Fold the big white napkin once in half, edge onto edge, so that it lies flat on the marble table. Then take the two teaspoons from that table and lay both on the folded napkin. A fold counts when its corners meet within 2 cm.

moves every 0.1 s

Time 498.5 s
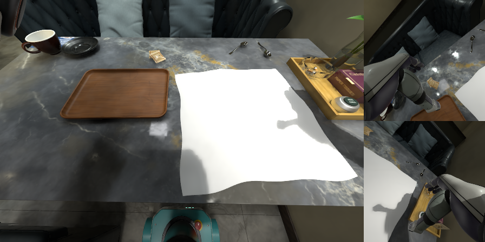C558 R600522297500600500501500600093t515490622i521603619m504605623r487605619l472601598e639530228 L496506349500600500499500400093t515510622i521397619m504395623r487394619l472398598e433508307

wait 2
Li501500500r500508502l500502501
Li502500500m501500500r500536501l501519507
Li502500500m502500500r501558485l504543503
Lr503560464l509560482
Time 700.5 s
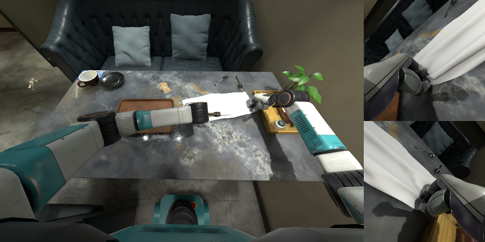C558 R604637354500600501482499598001t516540621i524556622m506555622r492530571l483531563e610585249 L518637339500600502517502402000t518456620i524443622m506447622r492471569l483469561e443581292

Rl501500497 Ll501500498
R500503499t500512496m500495498l501500496 L500503500499500500500m500506497r500500496l501500498
R499498499r500500496l501500497 L500499500t499491496r500500496l500500498
R498494500m499494498r500500496 L500494501r500500496
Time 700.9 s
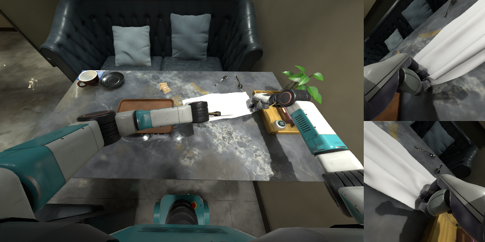C558 R604636354499600499482500598000t516540621i524556621m507555623r492530567l483531558e610584249 L518636339500600501517501402000t518457620i524443622m506447622r492471565l483469558e442581291

R499490502t500512495i498493498r500500496l500500499 L500490502
R500486503m499493497r500499497 L500487502
R500484503 L500485502
R499486503l501500500 L500485503
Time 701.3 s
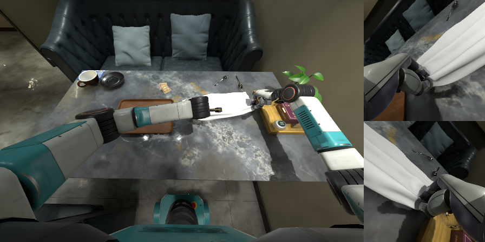C558 R603630355499600499482500598000t516540621i524556621m506555623r492529564l483531557e611583250 L518630340500600501517501402000t518457620i524444622m506447622r492471564l483469557e442580293

R499491501 L500491502
R500497500
hold
R500500500
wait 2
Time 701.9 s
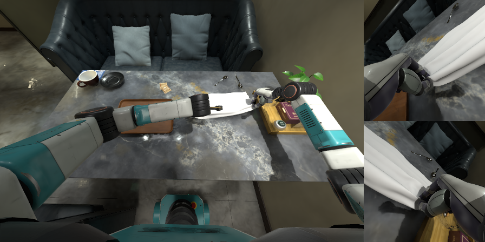C558 R603629355499600499482500598000t516540621i524556621m506555623r492529564l483531557e612582251 L518629340500600501517501402000t518457620i524444622m506447622r492471564l483469557e442579293

R500494502501501500500 L499493502
R499487504 L499486504501501500500
R499479506501502500500 L499479508501502500500e497488509
R499474508501502500500 L499473512501502500500
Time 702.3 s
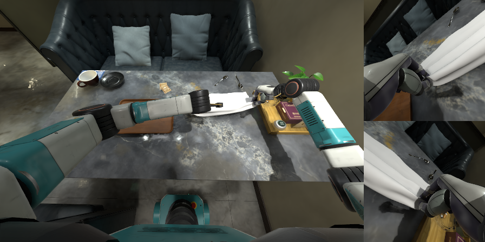C558 R603624357499600501484499599000t516540621i524556621m506555623r492529564l483531557e612581252 L518624342500600502516502401000t518457620i524444622m506447622r492471564l483469557e441576295

R499470511501502500500 L498468517501502500500
R499466513501502500500 L498466520501503501500
R499465514501502500500 L498465522501503501500
R499465515502503500500 L498466523501502500500e500480513
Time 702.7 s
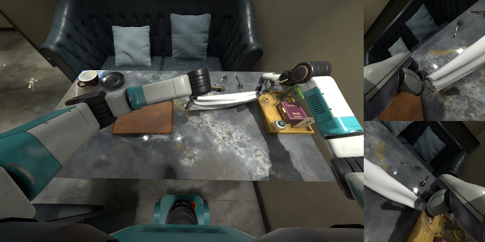C558 R603610362499600502487498599000t516540621i523556621m506555623r492529564l483531557e613578258 L517609351499600503512504401000t518457620i524444622m506447622r492471564l483469557e441569300

R498466515 L498467524502502500500e500479512
R498466515501502500500 L498467524502502500500e501480511
R499469514502502500500 L498470521501502500500
R499475511502502500500 L499475518501502500500
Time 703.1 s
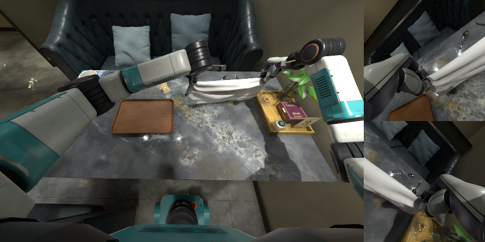C558 R602595369499600505491495599000t516540621i523556621m506555623r492529564l483531557e612573265 L516595361499600505509505401000t518457620i524444622m506447622r492471564l483469557e441560305

R499481508501502500500 L499481514502502500500
R500486505501502500500 L499487509501502500500
R500493503 L499493504
hold
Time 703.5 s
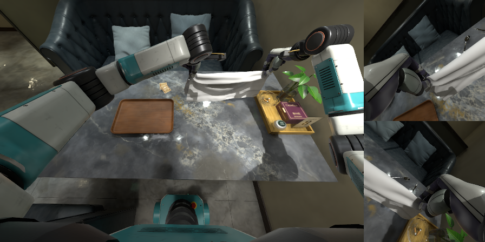C558 R602589372500600506493494600000t516540621i523556621m506555623r492529564l483531557e612571269 L516589366499600507506507400000t518457620i524444622m506447622r492471564l483469557e441557307

hold
R500499499
hold
hold
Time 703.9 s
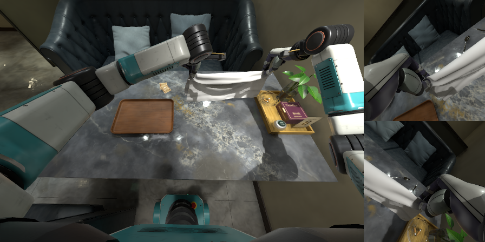C558 R602589372500600506493494600000t516540621i523556621m506555623r492529564l483531557e612571269 L516589366499600507507507400000t518457620i524444622m506447622r492471564l483469557e441557307

L500500500
hold
hold
hold
